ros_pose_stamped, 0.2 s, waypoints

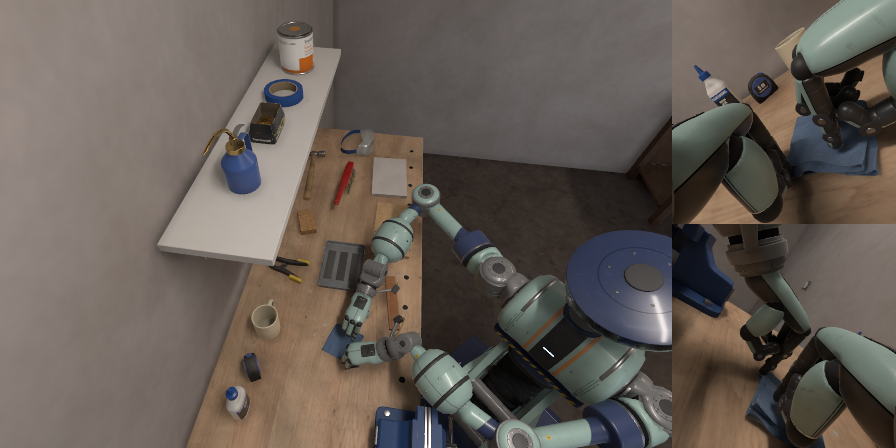R 456 -383 26, 42 21 -88, 78 41 47, 0, tips 21 44 80, 17 48 125, 6 44 75, -10 40 66. L 501 -331 13, 18 -14 -97, -81 53 -22, 0, tips 21 -44 80, 17 -47 124, 6 -43 75, -10 -40 66. Camera 784 -28 1144, -38 -52 -76, -81 59 0
right_pose: {position: {x: 0.4561, y: -0.3829, z: 0.0261}, orientation: {x: 0.505, y: 0.828, z: 0.204, w: 0.131}}
right_gripper: {position: 0.0000}
right_thumb: {thumb_x: 0.0208, thumb_y: 0.0437, thumb_z: 0.0803}
right_index: {index_x: 0.0175, index_y: 0.0482, index_z: 0.1247}
right_middle: {middle_x: 0.0062, middle_y: 0.0437, middle_z: 0.0747}
right_ring: {ring_x: -0.0101, ring_y: 0.0403, ring_z: 0.0664}
left_pose: {position: {x: 0.5015, y: -0.3306, z: 0.0135}, orientation: {x: -0.471, y: 0.875, z: -0.104, w: 0.046}}
left_gripper: {position: 0.0000}
left_thumb: {thumb_x: 0.0214, thumb_y: -0.0440, thumb_z: 0.0803}
left_index: {index_x: 0.0172, index_y: -0.0475, index_z: 0.1244}
left_middle: {middle_x: 0.0061, middle_y: -0.0435, middle_z: 0.0747}
left_ring: {ring_x: -0.0102, ring_y: -0.0401, ring_z: 0.0662}

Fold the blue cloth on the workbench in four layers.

right_pose: {position: {x: 0.4560, y: -0.3774, z: 0.0163}, orientation: {x: 0.501, y: 0.831, z: 0.205, w: 0.130}}
right_gripper: {position: 0.0005}
right_thumb: {thumb_x: 0.0216, thumb_y: 0.0443, thumb_z: 0.0804}
right_index: {index_x: 0.0175, index_y: 0.0481, index_z: 0.1248}
right_middle: {middle_x: 0.0062, middle_y: 0.0434, middle_z: 0.0749}
right_ring: {ring_x: -0.0102, ring_y: 0.0401, ring_z: 0.0665}
left_pose: {position: {x: 0.5030, y: -0.3301, z: 0.0055}, orientation: {x: -0.472, y: 0.875, z: -0.099, w: 0.045}}
left_thumb: {thumb_x: 0.0214, thumb_y: -0.0441, thumb_z: 0.0803}
left_index: {index_x: 0.0162, index_y: -0.0505, index_z: 0.1254}
left_middle: {middle_x: 0.0060, middle_y: -0.0435, middle_z: 0.0738}
left_ring: {ring_x: -0.0102, ring_y: -0.0401, ring_z: 0.0661}
